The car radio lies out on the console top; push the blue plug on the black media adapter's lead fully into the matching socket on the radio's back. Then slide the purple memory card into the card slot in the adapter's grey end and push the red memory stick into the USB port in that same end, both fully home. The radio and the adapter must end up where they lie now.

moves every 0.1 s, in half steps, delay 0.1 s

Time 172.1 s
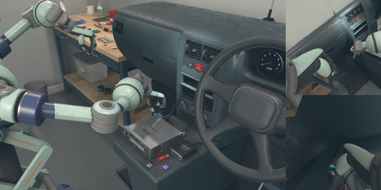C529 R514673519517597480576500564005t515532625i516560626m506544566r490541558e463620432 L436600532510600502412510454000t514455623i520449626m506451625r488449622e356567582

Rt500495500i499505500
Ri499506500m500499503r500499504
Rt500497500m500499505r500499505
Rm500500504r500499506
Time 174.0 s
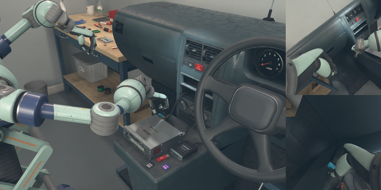C529 R517673516518597481574500567013t515527625i515566626m506544574r490540566e463620429 L436600532510600502412510454000t514455623i520449626m506451625r488449622e356567582

R499498496t500501500
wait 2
Rt499503500i500496500
Rt499506500i500493500
Ri501493500
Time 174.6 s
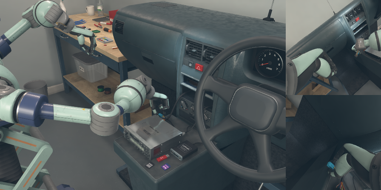C529 R517673516518597481574500567012t515528625i515566626m506544574r490540566e463620429 L436600532510600502412510454000t514455623i520449626m506451625r488449622e356567582

Rt500506500i501492500
Rt500506500i501493500
Rt500502499i500496499
Rt501506498i501492497m500500499r500500499
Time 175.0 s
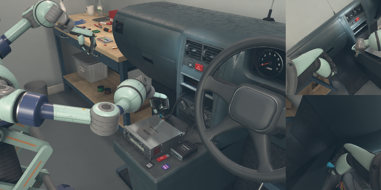C529 R517673516518597481574500567003t515533625i516559627m506544574r490540566e463620429 L436600532510600502412510454000t514455623i520449626m506451625r488449622e356567582

Rt501511496i502488495m500500497r500500497
Ri502489496
Rt501512497m500500497r500500497
Rm500500497r500500497
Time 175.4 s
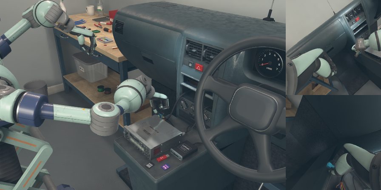C529 R517673516518597481574500567002t515533625i516557626m507544572r490540563e463620429 L436600532510600502412510454000t514455623i520449626m506451625r488449622e356567582

Rm500500497
Rm500500497r500500497
hold
Rm500500497r500501497
Lt504476488i499517492m499507496
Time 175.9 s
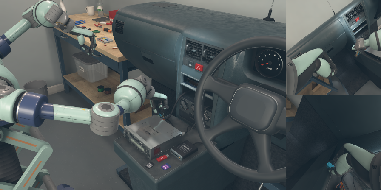C529 R517673516518597481574500567002t515533625i516557626m507544567r490540559e463620429 L436600532510600502412510454000t514455623i520449626m506451625r488449622e356567582

R496488498500498500500m500500497r500501498 Lt503482492i499514494m499505497
R494478497500494500500 L500500497500502500500t503486494i499512495m499504498
R497476494500482500500m500501497r500501499 L504508499503508497500t503489495i500510496m500503498
R497482491501470501500 L511516500503514494500t503490496i501510496
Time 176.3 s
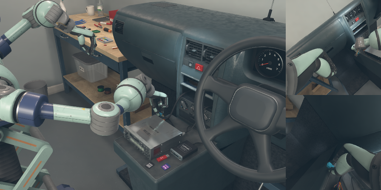C529 R517670515519596482570500572003t515533625i516557626m507544564r490542557e463619427 L437601532510599503411511457000t514455623i520448626m504451625r488449622e356568583

R497486491503464500500 L520526501502520490500t502492497i500509497m500502499
R499488490501464499500 L528536501502526487500t502493497i499508497
R499488490500464500500 L532542502503528486500t502493498i499508497
R499488490500464500500 L532542505503530486500t501494498i499507497m500502499
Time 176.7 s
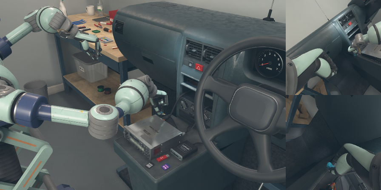C529 R517668514523597488547500588003t515533625i516557626m507545563r490542556e463618421 L444608533519598502405519474000t514456623i521449626m504451625r488449622e356576587

R499488490500464500500 L532542505503530486500
R499488490500464500500 L535542502502530484500
R499490487500464500500e502498514 L538542500502530484500t502494498i499506498
R499492487501464501500 L538544497502530484500m500501499
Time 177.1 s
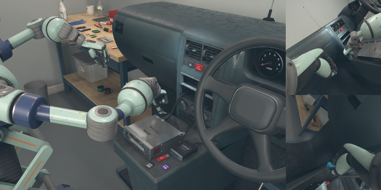C529 R518666512526597495521500598003t515533625i516557626m507545563r490542556e462617417 L453618534530595498405530497000t514457623i521449626m504451625r488449622e355587591

R499492487500464500500 L543544493501530483500
R498496486500464500500 L547546489499530484500
R498496486500464500500 L551546485499530484500
R499496484500464500500 L556546480496530484500
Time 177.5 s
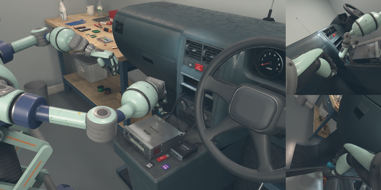C529 R518665510526597502494499600003t515533625i516557626m507545563r490542556e462618417 L464628531540591490411541519000t514457623i521449626m504451625r488449622e357599592

R499496484500464500500 L557548476493528484500
R499496484500464500500 L555546473495526486500
R498496489500470500500 L542536474496522487500
R497496491500478500500 L529526475496518490500
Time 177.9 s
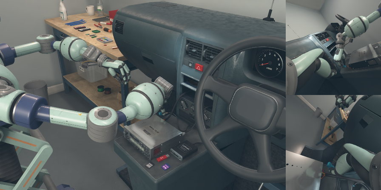C529 R519664507524597509468499595003t515533625i516557626m507545563r490542556e462619419 L477637526546586479421551534000t514457623i521449626m504451625r488449622e363606587

R497496491500482500500 L522524474496516493500t501495498
R496496490500484500500e502504540 L522520474496512493500e536464466
R496498493500488500500e503498538 L518518469496506493500e544414450
R496498496500492500500 L513510482497502494500e543390435
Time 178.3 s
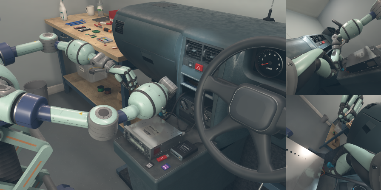C529 R519664506523597512457499590003t515533625i516557626m507545563r490542556e462619421 L484642522548583471427556540000t514457623i521449626m504451625r488449622e371595580

R495496494500494500500 L500506494500504497500e533422442
R495496494499494499500 L490512493497506500500
R494496497499494499500 L500510494499506499500
R496498496500496500500 L505514490500506497500
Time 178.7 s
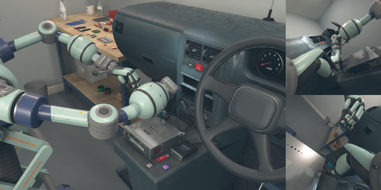C529 R518664506523597513453499588003t515533625i516557626m507545563r490542556e463618422 L486643522549582469430558541000t514457623i521449626m504451624r488449622e374586574

R497498494500496500500 L507510487500504497500
R495498494500494500500 L507512490497504497500e526524472
R492496494501490499500t502511497i501491497r500501499 L512512492499506496500e528532471
R492498491501488499500 L514514489499508496500e531536466
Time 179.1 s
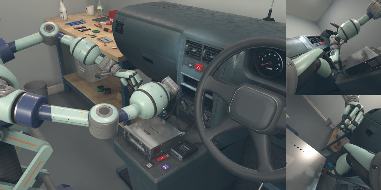C529 R518664505522597514448499585003t515533625i516557626m507545563r490542556e463618422 L490646521549580466434560545000t514457623i521449626m504451624r488449622e378587569

R495498491500492500500 L507512490e525528471
L500504494499500499500e513518482
L496500498
hold
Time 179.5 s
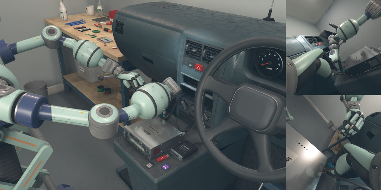C529 R518664504521597515445499583003t516533625i516557626m507545563r490543555e463618423 L492647519549579464435561546000t514457623i521449626m504451624r488449622e380590567

hold
hold
hold
hold
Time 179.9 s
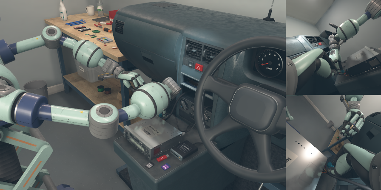C529 R518664504521597515445499583003t516533625i516557626m507545563r490543555e463618423 L492647520550579464435561546000t514457623i521449626m504451624r488449622e380590567

L492498497
Rt500511496
hold
hold
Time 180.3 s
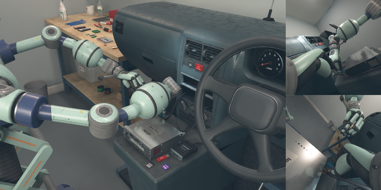C529 R518664504521597515445499583003t516534624i516558626m507545563r490543555e463618423 L491647519550579464435561546000t514457623i521449626m504451624r488449622e379590568

hold
R493498493500494500500
R489500488500490500500
R489500488500488500500
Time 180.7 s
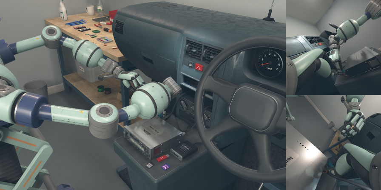C529 R517664503521597516441499581003t515534624i516558626m507545563r490543555e463619423 L491647520550579464435561546000t514457623i521449626m504451624r488449622e379590568

R492500488500490500500
R493500493500494500500
L493498498
hold
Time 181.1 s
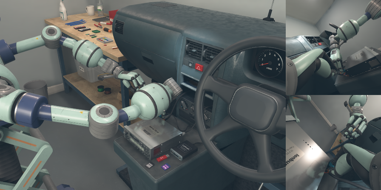C529 R516664502520597517437499578003t515534624i516558626m507545563r490543555e463619423 L491647520550579464435561546000t514457623i521449626m504451624r488449622e379590568

hold
hold
R493496496
R492496494
R492496494
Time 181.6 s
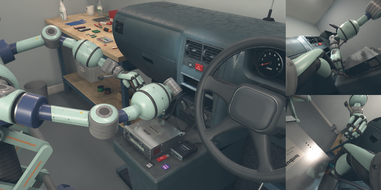C529 R516664502520597517437499578003t515534624i516558626m507545563r490543555e463619422 L491647520550579464435561546000t514457623i521449626m504451624r488449622e379590568

R490496495 L494500497
R493498496
R493498496
hold
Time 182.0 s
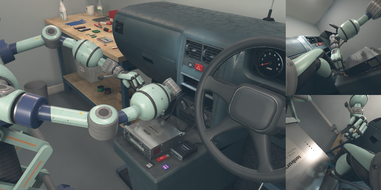C529 R515664501520597517437499578003t515534624i516558626m507545563r490543555e462619421 L491647520550579464435561546000t514457623i521449626m504451624r488449622e379590568

R494498497
R494498497
R494498497
R494498497t500510498i502489497
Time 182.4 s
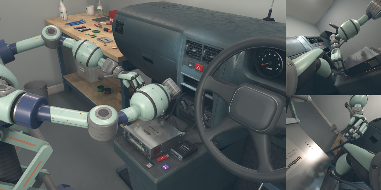C529 R515664501520597517437499578003t514534624i516558626m507545563r490543555e462619420 L491647520550579464435561546000t514457623i521449626m504451624r488449622e379590568

hold
R495498494
R495500494
hold
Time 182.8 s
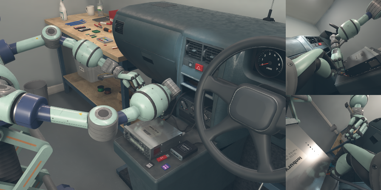C529 R515664501520597517437499578002t513534625i516558626m507545563r490543555e462619420 L491647520550579464435561546000t514457623i521449626m504451624r488449622e379590568

R494500497
Rt503510497
hold
hold
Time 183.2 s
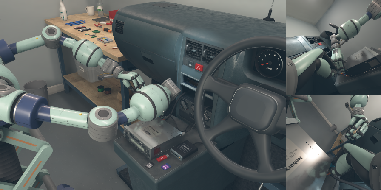C529 R515665501520597517437499578002t513534625i516558626m507545563r490543555e462619420 L491647520550579464435561546000t514457623i521449626m504451624r488449622e379590568

hold
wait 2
R499498499
R500496500
R500496500
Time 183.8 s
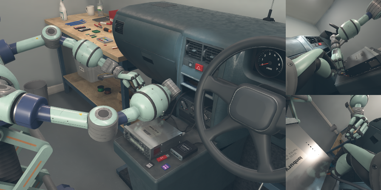C529 R515665501520597517437499578002t513534625i516558626m507545563r490543555e462619420 L491647520550579464435561546000t514457623i521449626m504451624r488449622e379590568

hold
R497498500
hold
hold
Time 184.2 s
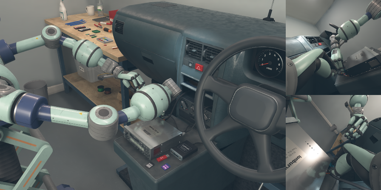C529 R515664501520597517437499578002t514534625i516558626m507545563r490543555e462619421 L491647520550579464435561546000t514457623i521449626m504451624r488449622e379590568

hold
R496498498509508492500t503510497
R496498498516516485500
R497498497513512490500
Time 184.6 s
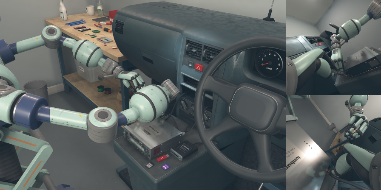C529 R516664502526594521442498582003t516534625i516558626m507545563r490543555e461621415 L491647520550579464435561546000t514457623i521449626m504451624r488449622e379590568

hold
hold
hold
hold
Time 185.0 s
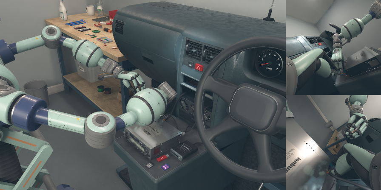C529 R516664502527594522443497582003t516534625i516558626m507545563r490543555e461621414 L491647520550579464435561546000t514457623i521449626m504451624r488449622e379590568

hold
hold
hold
R496498496500490500500
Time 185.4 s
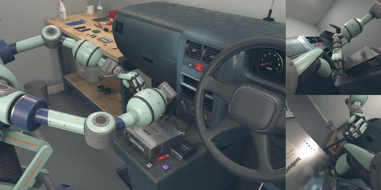C529 R516664502527594522443497582003t516534625i516558626m507545563r490543555e461621414 L491647520550579464435561546000t514457623i521449626m504451624r488449622e379590568

R496496493500482500500
R496496496500488500500t500510497
hold
hold
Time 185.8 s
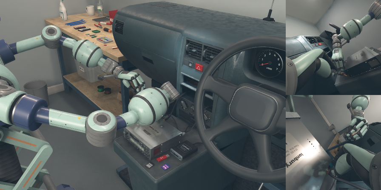C529 R516664501525594525437497577003t515534625i516558626m507545563r490543555e461621416 L491647520550579464435561546000t514457623i521449626m504451624r488449622e379590568

hold
hold
R496500498
R494500497
R493498496
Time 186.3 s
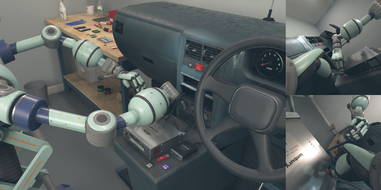C529 R516665501525594524437497577003t515534625i516558626m507545563r490543555e461621416 L491647520550579464435561546000t514457623i521449626m504451624r488449622e379590568

R493498496
R493498496
hold
R494498497
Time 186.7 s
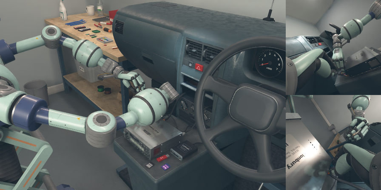C529 R515665501525594524437497577002t515534625i516558626m507545563r490543555e461621415 L491647520550579464435561546000t514457623i521449626m504451624r488449622e379590568

hold
hold
hold
hold
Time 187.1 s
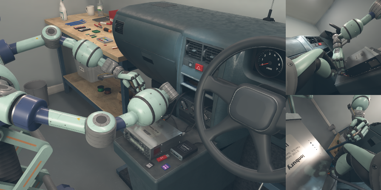C529 R515665501525594524437497577002t514534625i516558626m507545563r490543555e461621415 L491647520550579464435561546000t514457623i521449626m504451624r488449622e379590568

R500498500
R500496503
hold
R497496500
